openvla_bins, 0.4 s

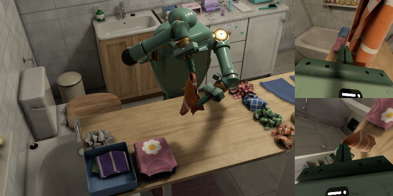R 211 -130 1430, 27 96 -10, -76 28 59, 2. L 248 30 1482, -79 60 -12, -41 -38 83, 2. Base. Camera 1243, -7 -78 -62

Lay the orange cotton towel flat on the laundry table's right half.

125 135 123 113 80 128 8 146 125 124 121 140 106 8 128 128 128
